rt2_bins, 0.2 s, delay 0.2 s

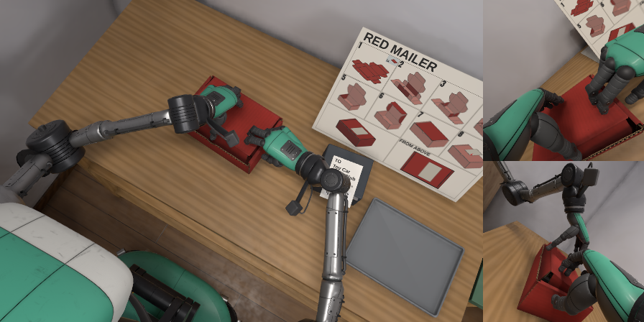R 566 -90 92, 11 55 -83, 17 81 56, 44, tips 15 17 124, 25 76 125, 6 76 126, -10 40 66, -22 39 60. L 587 13 112, 4 -1 -100, -100 9 -4, 96, tips 15 9 124, 21 -101 126, 4 -105 125, -13 -104 122, -27 -100 104. Base. Camera 234 -216 960, 30 16 -94, 49 -87 2

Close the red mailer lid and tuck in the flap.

0 126 128 120 129 129 129 143 128 128 128 127 127 127 128 128 128 128 128 128 128 128 128 130 155 140 127 121 102 25 128 135 126 128 128 127 128 130 128 128 130 128 128 133 131 128 128 128
